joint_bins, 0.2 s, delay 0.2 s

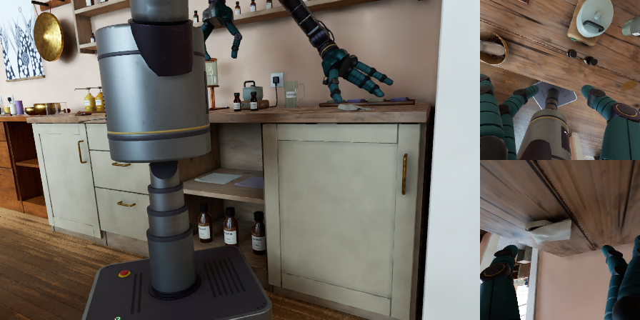R joints -42 88 -33 56 -24 65 35, 814 27 961, 18 -63 -76, 97 22 5, 202, tips 0 -119 232, 37 165 206, 0 117 235, -37 164 207. L joints -79 14 -121 135 -4 38 116, 336 477 1187, 1 1 -100, 90 -43 1, 104, tips 0 68 232, 37 -160 210, 0 -65 234, -37 -164 207. Torso joints 242. Camera -14 -1203 992, 24 95 -20, 97 -25 -5

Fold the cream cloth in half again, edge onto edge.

128 134 127 120 125 135 124 255 128 128 128 128 128 128 128 128 128 128 128 128 128 128 128 128 128 128 128 132 128 128 128 128 128 128 128 128 128 128 128 128 128
